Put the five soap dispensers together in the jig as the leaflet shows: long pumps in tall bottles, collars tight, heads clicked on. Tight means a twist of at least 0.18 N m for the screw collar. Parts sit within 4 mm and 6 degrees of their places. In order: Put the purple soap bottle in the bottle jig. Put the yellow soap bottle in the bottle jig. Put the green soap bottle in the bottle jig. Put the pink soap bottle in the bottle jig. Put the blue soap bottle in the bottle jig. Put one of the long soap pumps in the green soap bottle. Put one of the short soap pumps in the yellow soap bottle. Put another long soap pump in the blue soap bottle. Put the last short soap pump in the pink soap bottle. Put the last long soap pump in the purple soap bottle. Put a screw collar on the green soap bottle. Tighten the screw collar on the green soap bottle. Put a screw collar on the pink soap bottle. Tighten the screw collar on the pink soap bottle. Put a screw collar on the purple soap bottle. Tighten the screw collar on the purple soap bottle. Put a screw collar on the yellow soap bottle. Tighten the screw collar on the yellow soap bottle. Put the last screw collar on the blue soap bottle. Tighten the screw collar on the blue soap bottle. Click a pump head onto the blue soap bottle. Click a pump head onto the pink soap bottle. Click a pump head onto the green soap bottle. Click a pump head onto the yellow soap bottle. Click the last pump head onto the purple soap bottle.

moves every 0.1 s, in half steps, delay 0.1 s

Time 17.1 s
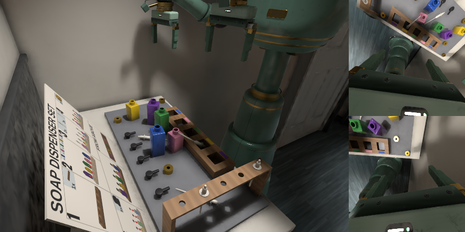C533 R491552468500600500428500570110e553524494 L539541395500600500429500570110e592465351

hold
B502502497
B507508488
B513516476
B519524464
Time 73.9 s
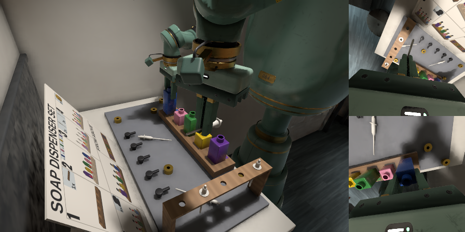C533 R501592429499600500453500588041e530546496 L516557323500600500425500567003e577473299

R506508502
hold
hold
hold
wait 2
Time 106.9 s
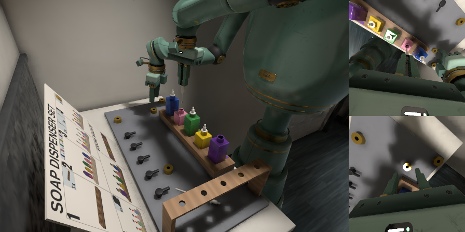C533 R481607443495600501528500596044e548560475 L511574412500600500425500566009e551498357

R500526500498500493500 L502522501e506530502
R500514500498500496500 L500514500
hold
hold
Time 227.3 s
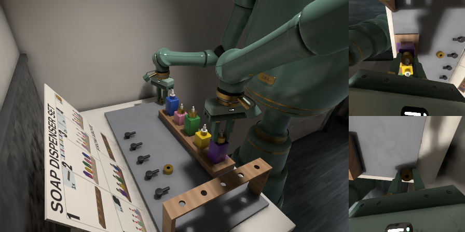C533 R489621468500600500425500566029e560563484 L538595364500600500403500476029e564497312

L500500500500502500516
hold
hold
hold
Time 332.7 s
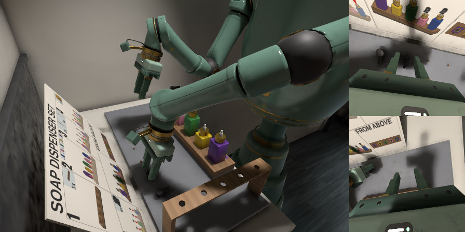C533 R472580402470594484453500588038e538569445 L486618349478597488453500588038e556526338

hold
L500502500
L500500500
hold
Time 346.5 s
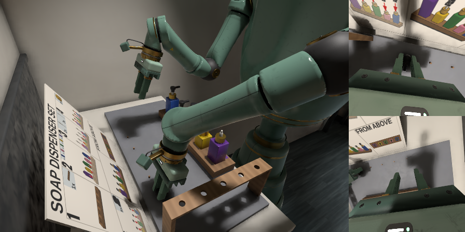C533 R472580402470594484453500588038e538569445 L494620334478597488453500588020e560522323

L502462501
L506450502
L515442510
L527436520
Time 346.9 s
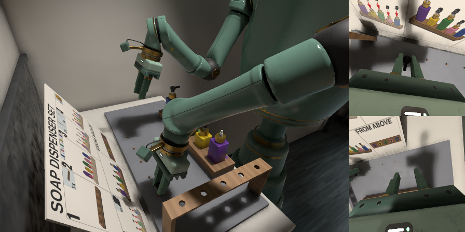C533 R472580402470594484453500588038e538568445 L494611334477597487453500588020e560513318

L536430525
L541426526501502498500
L542426528
L545426530501502498500
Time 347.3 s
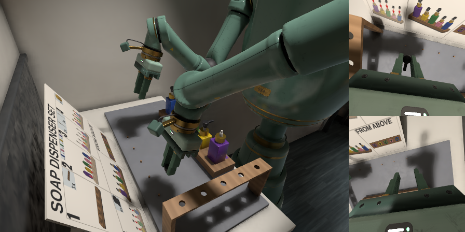C533 R472580402470594484452500588038e538568445 L502597339477597488454500589020e562499312

L547432532
L550438534
L557458541
L566478546498502499500
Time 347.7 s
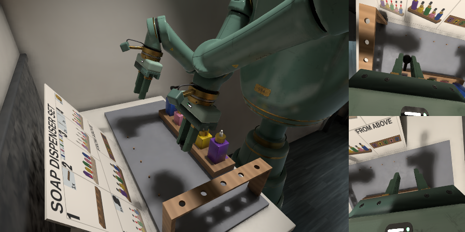C533 R472580402470594484452500588038e538568445 L512583346477597488454500589020e565487310

L572490548e502488501
L572492548
L564494541
L556498537
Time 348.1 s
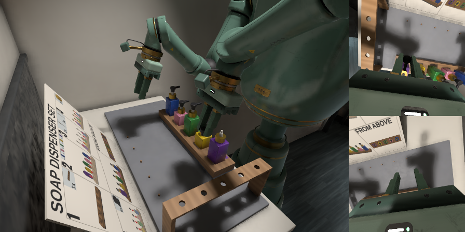C533 R472580402470594484452500588038e538569445 L526581356477597488455500589020e565485311

L545504530
L539510525
L530512517
L522510511
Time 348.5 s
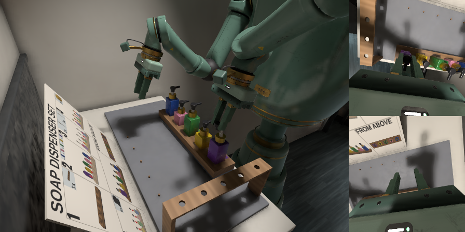C533 R472580402470594484453500588038e538569445 L535582362477597488455500589020e563486313

L512506505
hold
L502500501
hold
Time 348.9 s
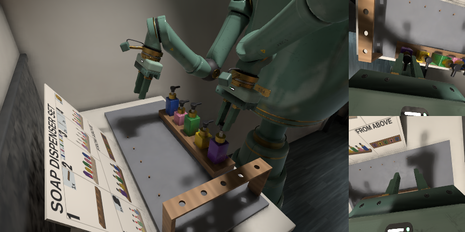C533 R472580402470594484453500588038e538569445 L537583363477597488455500589020e563487313

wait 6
L502502501
L502504501
L502506501
L502508501
L500508500
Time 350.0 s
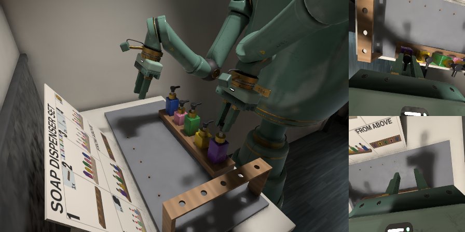C533 R472580402470594484453500588038e538569445 L537584363477597488455500589020e562488313

L500508500
hold
hold
hold
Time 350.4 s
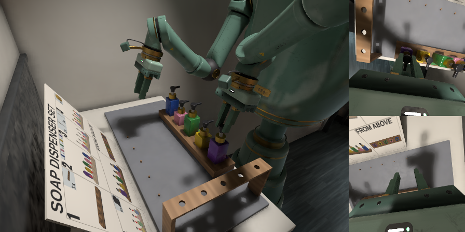C533 R472580402470594484452500588038e538569445 L537585363477597488455500589020e562488314

L501508498
L501510498
L500512500
L500514500
L502514501
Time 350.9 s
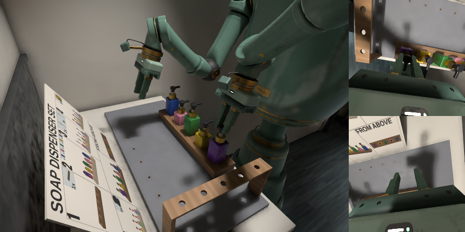C533 R472580402470594484453500588038e538569445 L537586363477597488455500589020e562489314

L502512501
L501514498
L501516498
hold
hold
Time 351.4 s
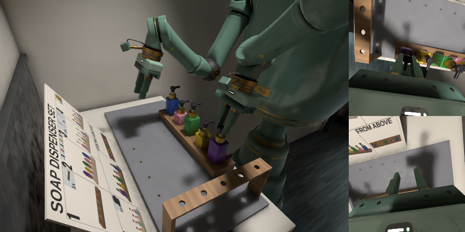C533 R472579402470594484452500588038e538569445 L537586363476596488455500589020e562489314

hold
L501510498
L501506498
L501500498
L501496498
L500494500
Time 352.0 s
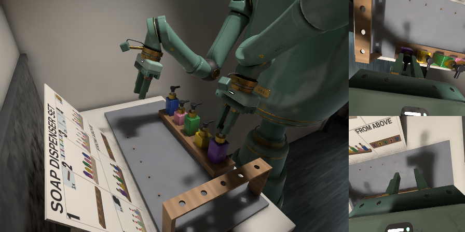C533 R472580402470594484453500588038e538569445 L537586363477597488455500589020e562489313

L502492501
hold
L500496500
hold
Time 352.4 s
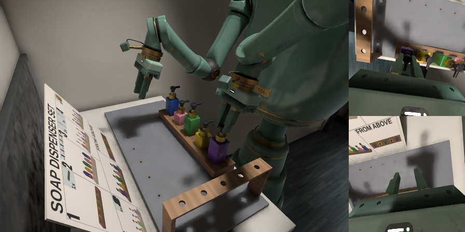C533 R472579402470594484453500588038e538569445 L538585363477597488455500589020e562488313

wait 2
L502502501
L502506501
L500506500
L500504500
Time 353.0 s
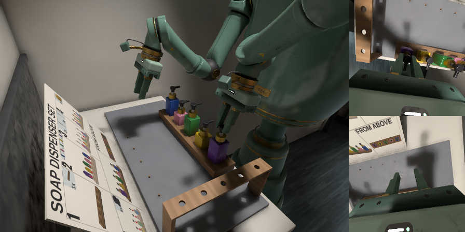C533 R472580402470594484453500588038e538569445 L537586363477597488455500589020e562489314

hold
L503502500
hold
hold
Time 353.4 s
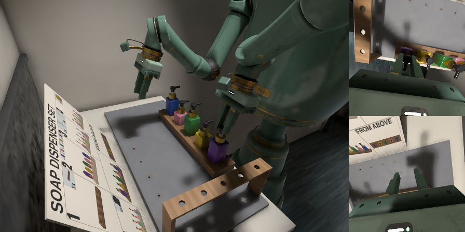C533 R472580402470594484453500588038e538569445 L537586363477597488455500589020e562489314

L500502500500500500530
hold
hold
hold
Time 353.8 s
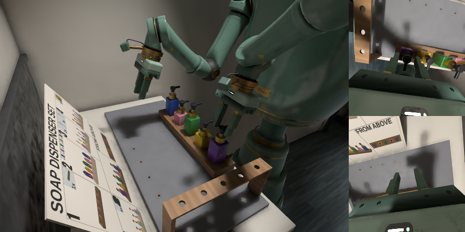C533 R472580402470594484453500588038e538569445 L537586363477597488455500589050e562489314

L503498500
L503490500
L500480500
L500466500
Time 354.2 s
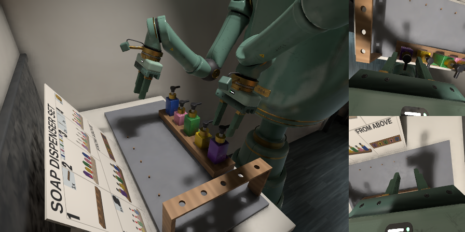C533 R472580402470594484453500588038e538569445 L538584363477597488455500589050e562488313

L498454499
L495454490
L484460479500498500500
L470472459
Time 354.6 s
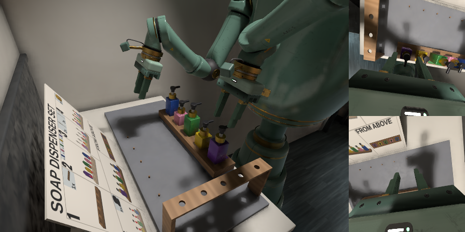C533 R472580402470594484452500588038e538569445 L536575361477597488454500589050e566481311

L455484441
L450488432
L452488433500498500500
L453488434
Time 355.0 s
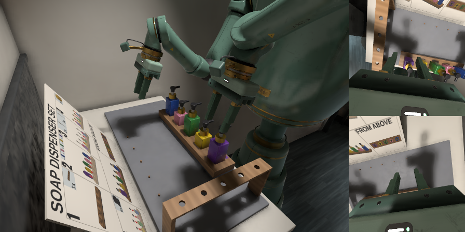C533 R472580402470594484452500588038e538569445 L526572348477597488454500589050e572479304

L455488438500498500500
L460488445
L468490454
L477492468
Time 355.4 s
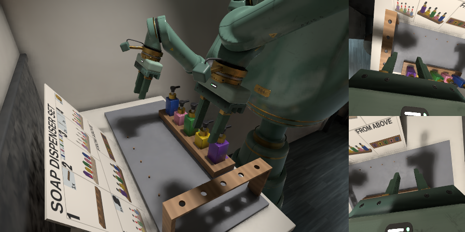C533 R472580402470594484453500588038e538569445 L518570336478597488453500588050e575479301

L486494480
L493498489
hold
hold
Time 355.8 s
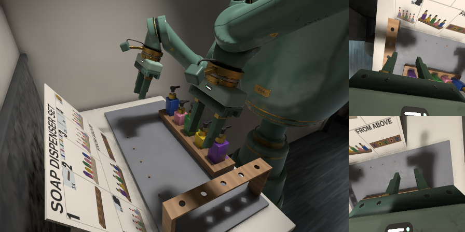C533 R472580402470594484453500588038e538569445 L516570333478597488453500588050e576479300

L502498501
hold
hold
hold
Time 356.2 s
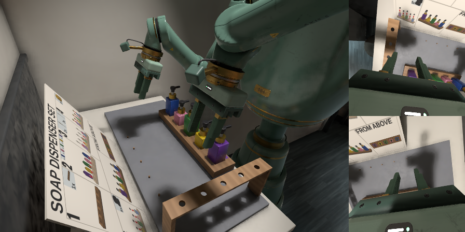C533 R472580402470594484453500588038e538569445 L516570333477597488453500588050e576479300

hold
hold
hold
hold
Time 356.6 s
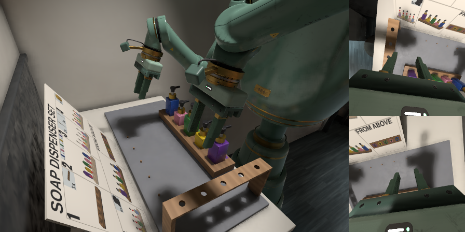C533 R472580402470594484453500588038e538569445 L516570333477597488453500588050e576479300

done
